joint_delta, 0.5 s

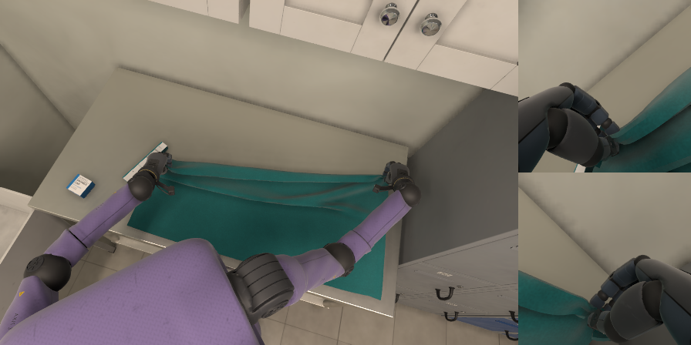R joints -8 43 79 62 44 -59 -38, 157 -865 61, 10 -20 -98, 69 -69 21, 1, tips 19 29 106, 26 45 107, 7 45 107. L joints 66 -13 -86 54 21 -42 55, 551 -192 57, 24 -15 -96, -79 54 -28, 0, tips 16 -31 106, 26 -46 108, 7 -46 108. Torso joints 431. Camera 20 -188 1034, 34 -26 -91, -48 -87 7

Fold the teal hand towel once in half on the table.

R537527476384525565438499t502532484i500480486m500488493 L474480496453491512501501t505466482i500523485m500514492
